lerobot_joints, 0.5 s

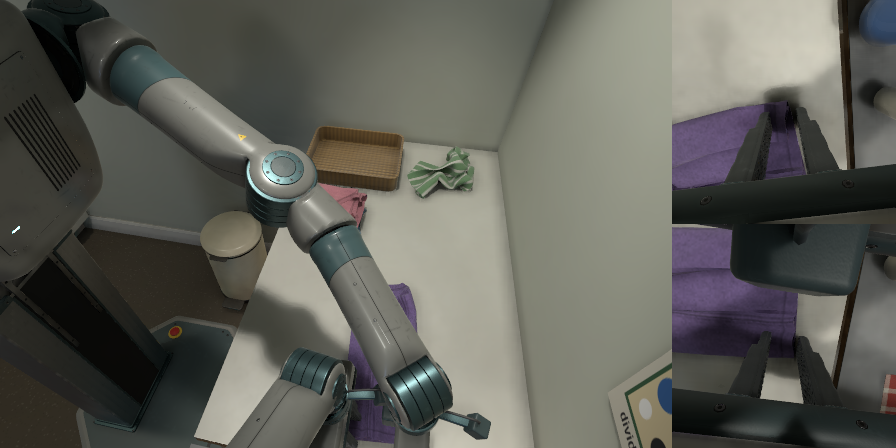R joints 73 32 -105 100 -121 63 -101, 608 -130 17, 21 7 -98, 0 -100 -7, 32. L joints 72 -16 -101 31 79 -71 -128, 711 -124 17, 10 5 -99, 0 -100 -5, 32. Torso joints 779. Base. Camera 624 -321 772, -13 66 -74, 98 19 -1
{"right_j1.pos": 73.4, "right_j2.pos": 31.7, "right_j3.pos": -104.8, "right_j4.pos": 100.3, "right_j5.pos": -121.2, "right_j6.pos": 63.3, "right_j7.pos": -101.1, "right_grip.pos": 25, "left_j1.pos": 71.9, "left_j2.pos": -16.4, "left_j3.pos": -101.5, "left_j4.pos": 31.1, "left_j5.pos": 79.3, "left_j6.pos": -70.5, "left_j7.pos": -128.3, "left_grip.pos": 25, "t1.pos": 779.0, "forward.pos": 0.0, "left.pos": 0.0, "turn_left.pos": 0.0}

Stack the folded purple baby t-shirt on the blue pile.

{"right_j1.pos": 72.9, "right_j2.pos": 31.3, "right_j3.pos": -104.9, "right_j4.pos": 99.2, "right_j5.pos": -121.3, "right_j6.pos": 62.7, "right_j7.pos": -101.5, "right_grip.pos": 19, "left_j1.pos": 71.4, "left_j2.pos": -17.4, "left_j3.pos": -101.3, "left_j4.pos": 28.4, "left_j5.pos": 79.4, "left_j6.pos": -70.3, "left_j7.pos": -129.9, "left_grip.pos": 20, "t1.pos": 778.7, "forward.pos": -0.1, "left.pos": -0.2, "turn_left.pos": 0.0}
